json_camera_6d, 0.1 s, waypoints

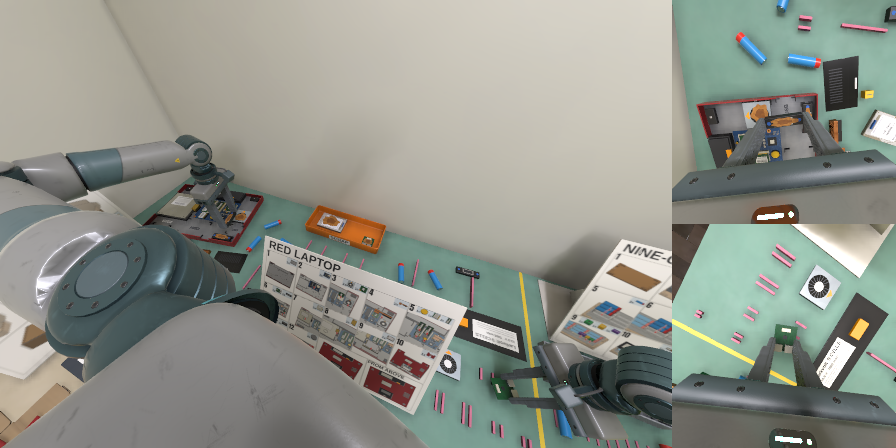R 396 367 500, -13 60 79, 0 -80 61, 32. L -385 -25 798, 0 67 74, -15 74 -66, 69. Base. Head 40 49. Camera 658, 0 -66 -75
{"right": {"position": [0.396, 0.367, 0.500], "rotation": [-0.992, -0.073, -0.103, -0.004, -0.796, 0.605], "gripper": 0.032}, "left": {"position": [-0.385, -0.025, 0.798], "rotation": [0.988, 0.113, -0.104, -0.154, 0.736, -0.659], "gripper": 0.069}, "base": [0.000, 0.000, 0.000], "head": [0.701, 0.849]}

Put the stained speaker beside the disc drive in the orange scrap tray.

{"right": {"position": [0.396, 0.368, 0.500], "rotation": [-0.992, -0.073, -0.103, -0.004, -0.797, 0.604], "gripper": 0.000}, "left": {"position": [-0.275, -0.022, 0.795], "rotation": [0.747, 0.500, -0.439, -0.665, 0.587, -0.463], "gripper": 0.059}, "base": [0.000, 0.000, -0.001], "head": [0.696, 0.848]}
